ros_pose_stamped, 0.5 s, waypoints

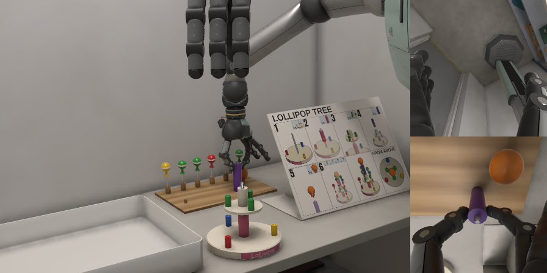R 484 -567 89, 0 0 -100, -74 -67 0, 20, tips 0 -21 144, 23 96 135, 0 16 145, -23 99 132. L 390 401 506, 0 0 -100, 0 -100 0, 126, tips 0 76 145, 23 -74 147, 0 -74 147, -23 -74 147. Base. Camera 315 1023 562, 16 -96 -23, -99 -15 -4
right_pose: {position: {x: 0.4843, y: -0.5669, z: 0.0889}, orientation: {x: -0.914, y: 0.406, z: 0.002, w: 0.000}}
right_gripper: {position: 0.0196}
right_thumb: {thumb_x: 0.0000, thumb_y: -0.0211, thumb_z: 0.1441}
right_index: {index_x: 0.0230, index_y: 0.0960, index_z: 0.1349}
right_middle: {middle_x: 0.0000, middle_y: 0.0163, middle_z: 0.1451}
right_ring: {ring_x: -0.0230, ring_y: 0.0988, ring_z: 0.1321}
left_pose: {position: {x: 0.3896, y: 0.4007, z: 0.5064}, orientation: {x: 1.000, y: 0.000, z: -0.001, w: 0.000}}
left_gripper: {position: 0.1261}
left_thumb: {thumb_x: 0.0000, thumb_y: 0.0757, thumb_z: 0.1449}
left_index: {index_x: 0.0230, index_y: -0.0741, index_z: 0.1465}
left_middle: {middle_x: 0.0000, middle_y: -0.0741, middle_z: 0.1465}
left_ring: {ring_x: -0.0230, ring_y: -0.0741, ring_z: 0.1465}
base: {forward: 0.0000, left: 0.0000, turn_left: 0.000}

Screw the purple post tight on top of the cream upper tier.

right_pose: {position: {x: 0.4842, y: -0.5663, z: 0.1082}, orientation: {x: -0.914, y: 0.406, z: 0.002, w: 0.000}}
right_gripper: {position: 0.0039}
right_thumb: {thumb_x: 0.0000, thumb_y: 0.0062, thumb_z: 0.1309}
right_index: {index_x: 0.0230, index_y: 0.0893, index_z: 0.1398}
right_middle: {middle_x: 0.0000, middle_y: -0.0208, middle_z: 0.1230}
right_ring: {ring_x: -0.0230, ring_y: 0.0867, ring_z: 0.1403}
left_pose: {position: {x: 0.3894, y: 0.4007, z: 0.5065}, orientation: {x: 1.000, y: 0.000, z: -0.001, w: 0.001}}
